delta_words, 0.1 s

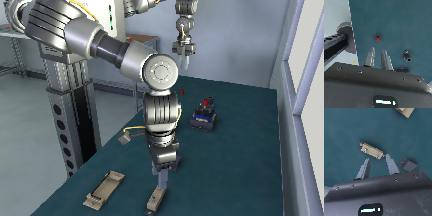R -3 448 454, 0 100 0, -30 0 95, 44. L 112 368 1142, 0 100 0, 85 0 -53, 20. Base. Camera 515, 0 47 88, 100 -1 0

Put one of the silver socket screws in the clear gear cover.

R down 16 tipaway 0 close 22 L right 0 tipaway 0 B500500500
